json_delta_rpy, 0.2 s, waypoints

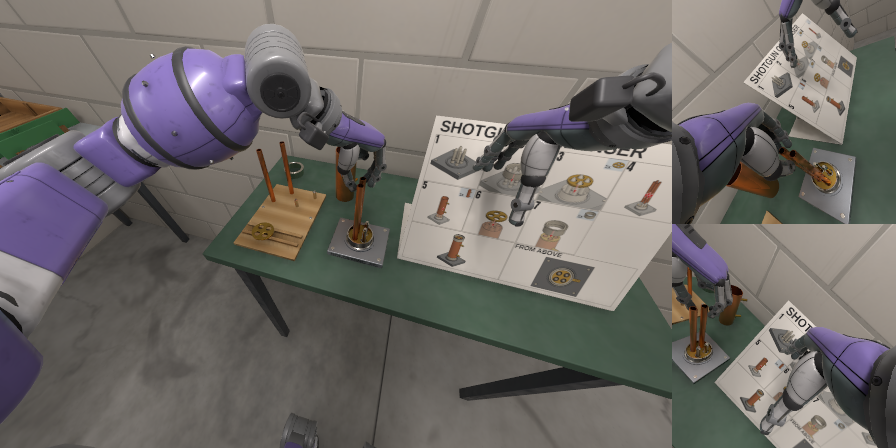R 487 -131 232, 0 0 -100, 97 26 0, 96, tips 15 -12 123, 21 106 124, 4 106 125, -13 107 122. L 502 76 181, 6 -5 -100, -70 71 -7, 19, tips 15 -30 124, 24 -65 126, 6 -64 125, -10 -40 64. Head 17 50. Camera 172 23 450, 62 19 -76, 29 -96 0

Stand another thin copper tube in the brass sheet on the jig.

{"right": {"thumb": {"thumb_x": 0.0, "thumb_y": 0.1, "thumb_z": 0.0}}, "left": {"position": {"x": 0.5, "y": 0.2, "z": 3.0}, "grip": 0.21, "thumb": {"thumb_x": 0.1, "thumb_y": 0.2, "thumb_z": 0.0}, "index": {"index_x": 0.5, "index_y": -0.6, "index_z": 0.0}, "middle": {"middle_x": 0.0, "middle_y": -0.6, "middle_z": 0.0}, "ring": {"ring_x": 0.0, "ring_y": -0.3, "ring_z": 2.2}}}
